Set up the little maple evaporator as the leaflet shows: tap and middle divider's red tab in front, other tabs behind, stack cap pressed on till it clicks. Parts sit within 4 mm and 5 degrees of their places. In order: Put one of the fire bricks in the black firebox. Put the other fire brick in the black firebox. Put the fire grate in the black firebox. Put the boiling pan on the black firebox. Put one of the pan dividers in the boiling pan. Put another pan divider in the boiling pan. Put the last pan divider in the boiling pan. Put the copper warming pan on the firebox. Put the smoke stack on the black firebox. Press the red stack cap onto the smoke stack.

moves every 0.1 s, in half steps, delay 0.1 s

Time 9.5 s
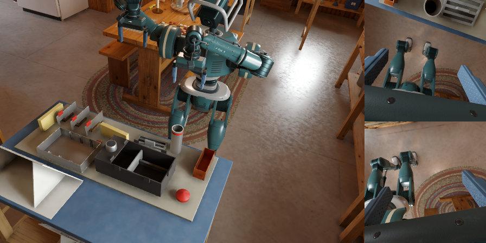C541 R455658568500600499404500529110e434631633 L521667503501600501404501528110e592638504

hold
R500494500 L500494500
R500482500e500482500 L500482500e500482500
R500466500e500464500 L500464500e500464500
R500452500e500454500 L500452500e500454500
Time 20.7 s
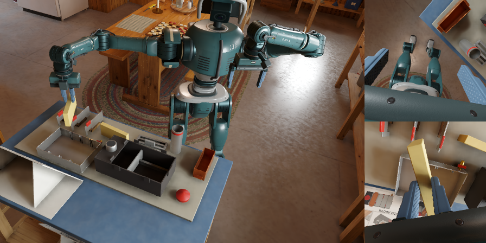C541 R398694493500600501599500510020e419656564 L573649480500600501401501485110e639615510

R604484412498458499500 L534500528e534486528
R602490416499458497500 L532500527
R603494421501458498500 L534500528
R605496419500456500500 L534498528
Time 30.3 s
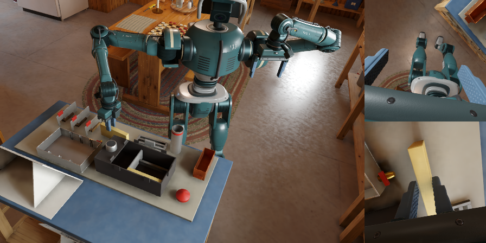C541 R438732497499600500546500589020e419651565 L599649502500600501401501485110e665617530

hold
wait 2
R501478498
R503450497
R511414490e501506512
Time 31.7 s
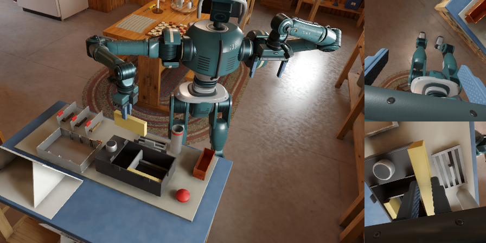C541 R463696476498600501542500591020e420652536 L599649502500600501401501485110e665617531

R599514414498494499500e554500382
R582540427e552508407
R564560443499496497500
R533562469
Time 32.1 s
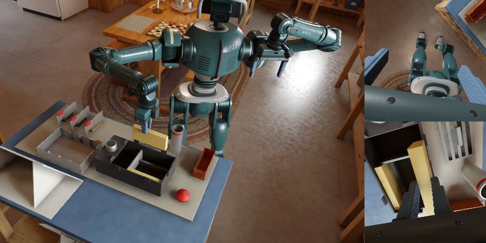C541 R485699458498600501538500592020e431652511 L599649502500600501401501485110e665617531

R510554491
R499534502
R497514501
R498502499
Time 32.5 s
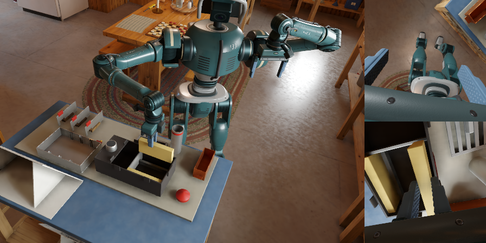C541 R489711454499600501537500593020e435656506 L599649502500600501401501485110e665617531

hold
hold
hold
R502498501
R504500500
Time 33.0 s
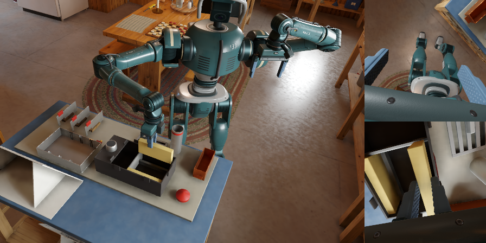C541 R489711454499600500537500593020e434656506 L599649502500600501401501485110e665617531

R509502500
R509502500
R506504501
R503506503
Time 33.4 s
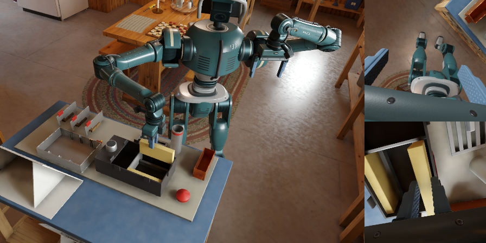C541 R490712454499600500537500593020e435656506 L599649502500600501401501485110e665617531

R501508503
R501508503
R501510503
R501510503
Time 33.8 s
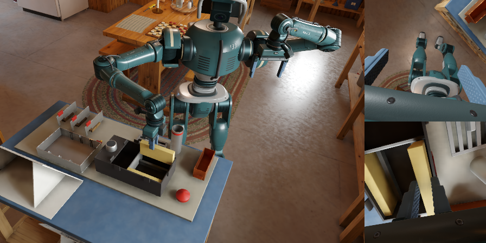C541 R491714455499600500537500593020e435657506 L599649502500600501401501485110e665617531

R499508502
R499508502
R499508502
R500508504
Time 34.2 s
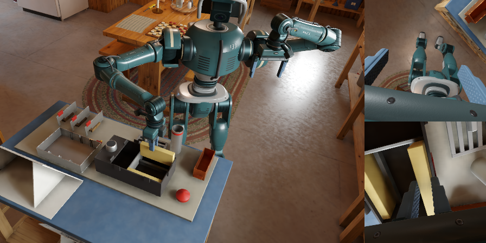C541 R491717455499600500537500593020e435658506 L599649502500600501401501485110e665617531

R500508504
R501510503
R501510503
R499508502
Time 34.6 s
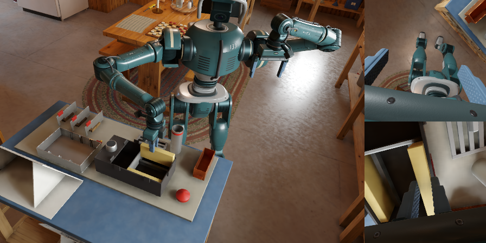C541 R491719455499600500537501593020e435658506 L599649502500600501401501485110e665617531

R498508504
R501508503
R501508503
R501508503
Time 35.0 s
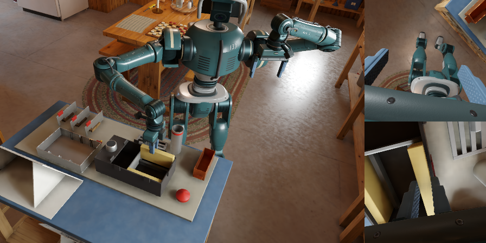C541 R491721455499600500537501593020e435659506 L599649502500600501401501485110e665617531

R501506503
hold
hold
hold
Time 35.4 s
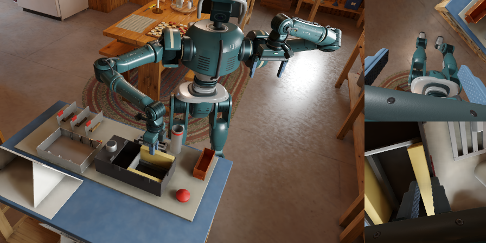C541 R491723455499600500537501593020e435660506 L599649502500600501401501485110e665617531

R501500503500500500514
R501500503500500500507
hold
hold
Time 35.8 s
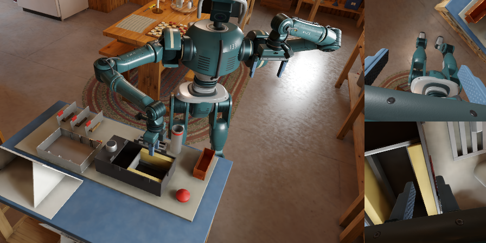C541 R491723456499600499537501593034e435660506 L599649502500600501401501485110e665617531

hold
hold
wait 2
R497492501
R497482501
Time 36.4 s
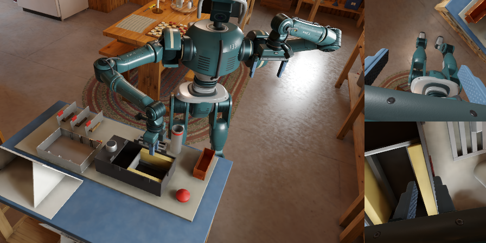C541 R491723456499600500537501593027e435660506 L599649502500600501401501485110e665617531

R499474502500502500500
R499474502500506500500
R498474505500522500500
R496476514500540500503
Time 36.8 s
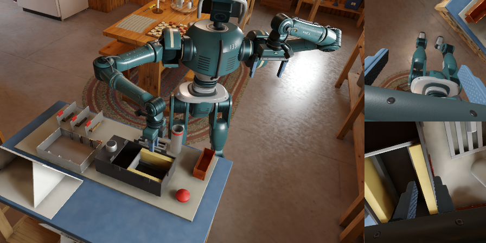C541 R491718456499600500541501591027e434658507 L599649502500600501401501485110e665617531

R496482520500558500500
R496486524500570500500e490490513
R497492527500576500500e489490515
R497496527500578500500
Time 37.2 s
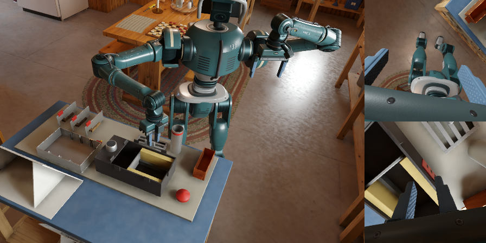C541 R490714460499600500572501569030e432657509 L599649502500600501401501485110e665617531

R494500528500578500500
R494502528501578498500
R494502528501578498500
R497504527502578501500
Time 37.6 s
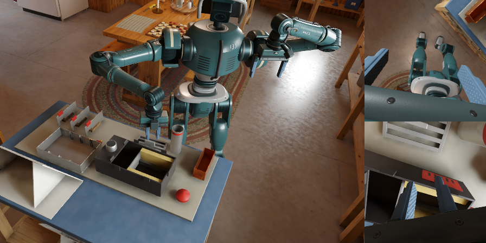C541 R488714466500600501599500512030e430656513 L599649502500600501401501485110e665617531

R497504527502578501500
R495506526500576500500
R492508527500578500500
R492510527500578500500
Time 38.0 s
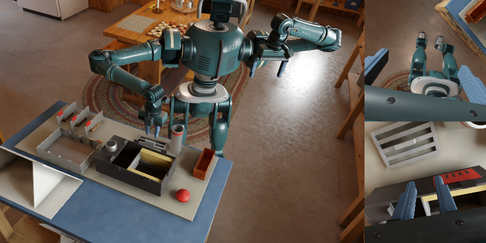C541 R487715472500600501590500456030e428657517 L599649502500600501401501485110e665617531

R495510526500580500500
R495512526500580500500
R495516526500578500500
R497518527500576500500
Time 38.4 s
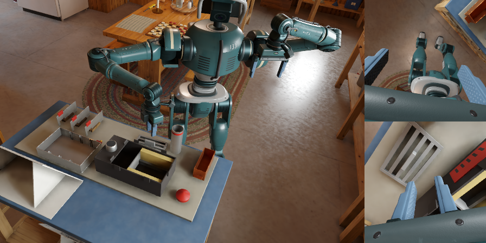C541 R485717478501600501550500413030e425657522 L599649502500600501401501485110e665617531

R496522529500578500500
R494526528500578500500
R493536525500576500500
R494546524500568500500
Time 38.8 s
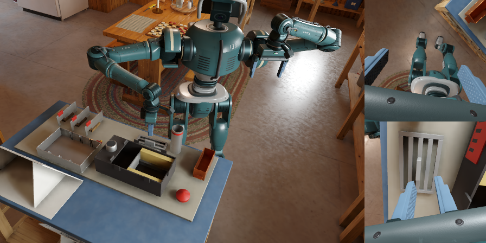C541 R484723484501600500494500400030e424658526 L599649502500600501401501485110e665617531

R494554519500542500500
R495556515e497502501
R497540507
R500518500
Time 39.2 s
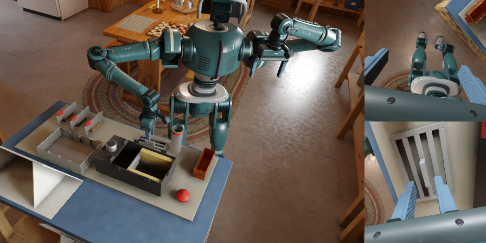C541 R483734488501600500469500405030e423659528 L599649502500600501401501485110e665617531

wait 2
R500500500
hold
R500504500
R502518501
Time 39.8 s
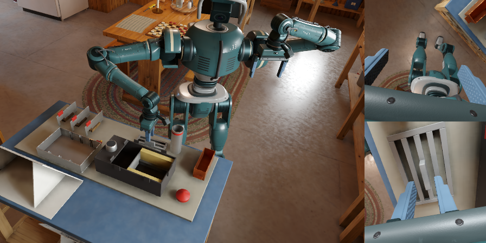C541 R483735488501600500469500405030e423659527 L599649502500600501401501485110e665617531

R503534499
R501540498
R501536498
R500524500
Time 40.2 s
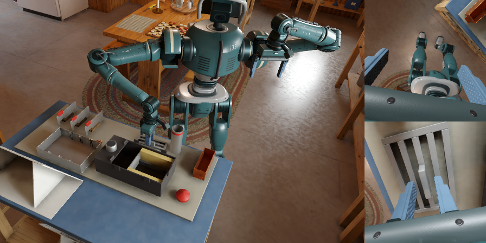C541 R483741488501600500469500405030e424661525 L599649502500600501401501485110e665617531

R502512501
hold
hold
R498500499500500500470
hold
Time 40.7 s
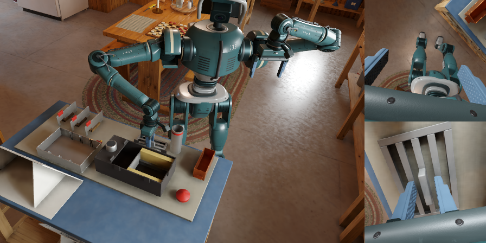C541 R483745488501600500469500405030e425662524 L599649502500600501401501485110e665617531

hold
hold
hold
hold
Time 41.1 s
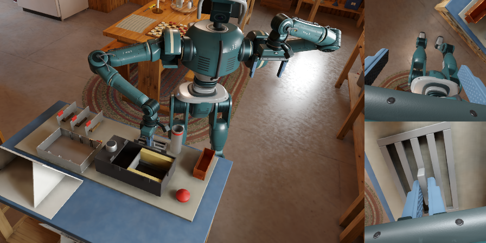C541 R483745488501600500469500405010e424662524 L599649502500600501401501485110e665617531

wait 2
R502480501
R502454501
R503418497
R505392493
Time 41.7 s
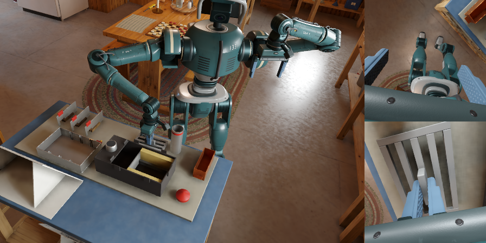C541 R483741488501600500469500405010e424661526 L599649502500600501401501485110e665617531

R503374484
R501374472501502498500
R503382453
R507398433503502499500e518482449
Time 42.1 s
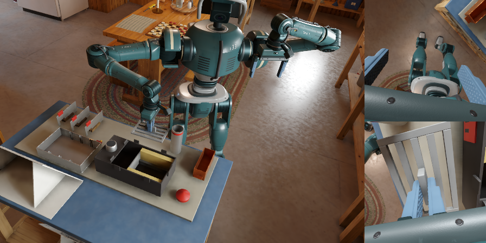C541 R484716485501600500469500405010e423656528 L599649502500600501401501485110e665617531

R509430406503504499500e533486429
R508466388503506499500e541494422
R508506383505506498500e547506422
R509534386505504498500e552512427
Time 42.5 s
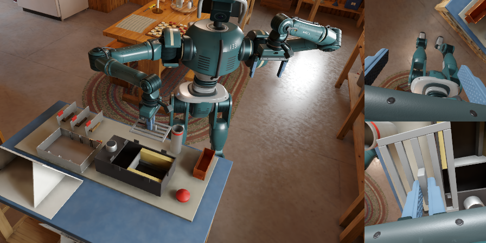C541 R485701466502600503466503406010e429654514 L599649502501600501401501485110e665617531

R509554395503504499500e553518434
R505560413500504500500e547520448
R503558444e532520468
R500546474
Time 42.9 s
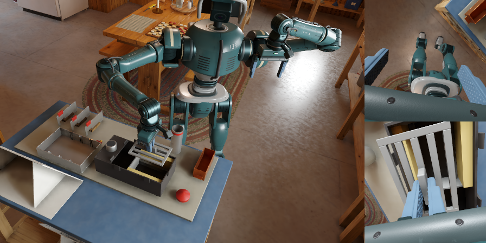C541 R487710446503600506463507407010e440657500 L599649502501600501401501485110e665617531

R501528494
R501514498
hold
hold
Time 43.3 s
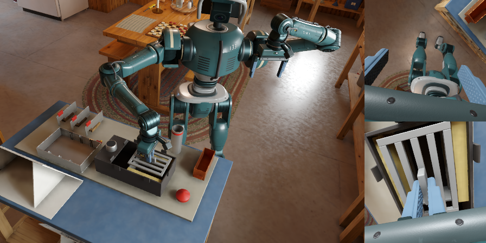C541 R487719440503600506463507407010e442660498 L599649502500600501401501485110e665617531

hold
hold
R500500500
R502504501
R502504501
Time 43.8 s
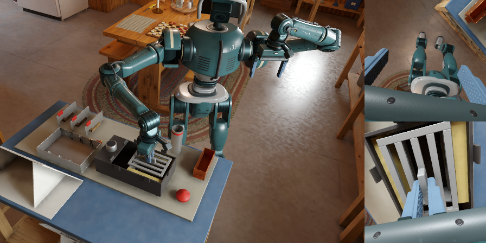C541 R487720440503600506463507407010e442660498 L599649502500600501401501485110e665617531

R502504501
R502506501
R502506501
R502504496
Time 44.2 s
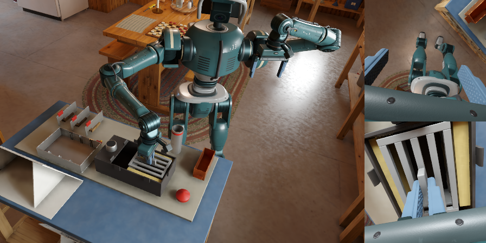C541 R487722440503600506463507407010e443661498 L599649502500600501401501485110e665617531

R501502494
R502504495
R503506499497500501500
R504506502
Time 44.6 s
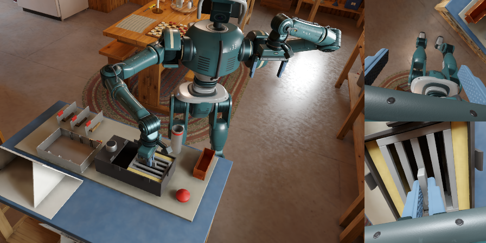C541 R488723439503600506463506407010e444661497 L599649502500600501401501485110e665617531

R504506502495500502500
R502506501495500502500
R499506502495500502500
R499508502
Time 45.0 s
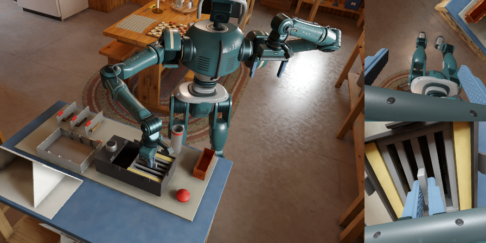C541 R488725439502600502463503407010e443662498 L599649502500600501401501485110e665617531

R499508502497500501500
R499508502497500501500
R500508500
R500508500
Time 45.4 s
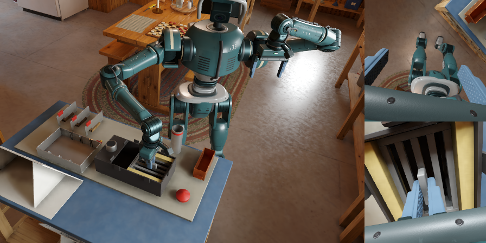C541 R488728440501600500463501407010e443663498 L599649502500600501401501485110e665617531

R500506500
R501506503
R501508503
R500508500
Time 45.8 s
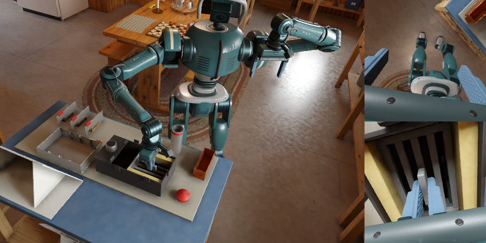C541 R488730440501600500463500407010e443664498 L599649502500600501401501485110e665617531

R500508500
R500508500
R500508500
R500506500
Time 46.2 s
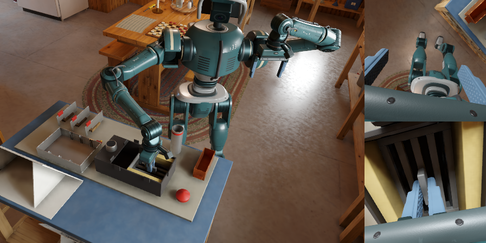C541 R488733440501600500463500407010e443665498 L599649502500600501401501485110e665617531

R502508501
R502506501
hold
hold
R500496500
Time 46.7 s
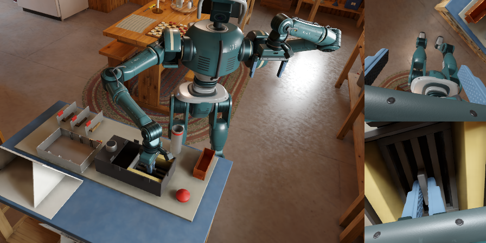C541 R488735440501600500463500407010e443666498 L599649502500600501401501485110e665617531

hold
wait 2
R500500500500500500514
R500500500500500500512
hold
